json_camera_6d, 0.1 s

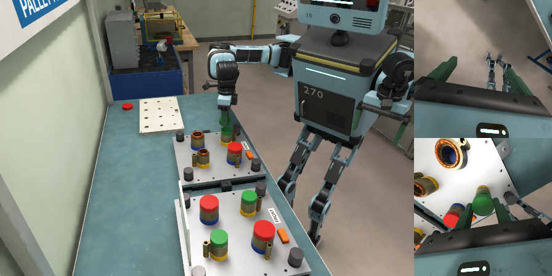R 74 -75 1135, 1 83 56, 20 -55 81, 46. L 520 -15 861, 0 84 55, -68 -40 62, 110. Base. Camera 1589, 0 -84 -55
{"right": {"position": [0.074, -0.075, 1.135], "rotation": [-0.980, -0.105, 0.168, 0.198, -0.547, 0.813], "gripper": 0.046}, "left": {"position": [0.520, -0.015, 0.861], "rotation": [-0.734, 0.375, -0.566, -0.679, -0.400, 0.616], "gripper": 0.110}, "base": [0.000, 0.000, 0.000]}

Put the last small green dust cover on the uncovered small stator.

{"right": {"position": [0.093, -0.042, 1.085], "rotation": [-0.980, -0.106, 0.166, 0.197, -0.541, 0.818], "gripper": 0.036}, "left": {"position": [0.520, -0.015, 0.861], "rotation": [-0.734, 0.374, -0.567, -0.679, -0.401, 0.615], "gripper": 0.110}, "base": [0.000, 0.000, 0.000]}
